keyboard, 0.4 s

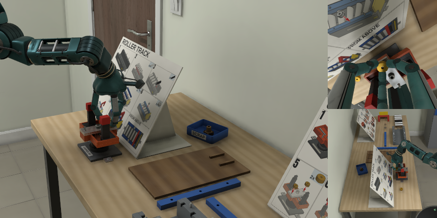R -154 552 1243, 0 100 0, -59 0 -80, 20, tips 0 -19 152, 16 9 152, -15 9 152. Base. Camera 646, 0 38 92, 100 -1 0

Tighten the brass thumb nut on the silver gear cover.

> q18 z6 thumb 0 -7 2 index 8 4 2 middle -7 4 3
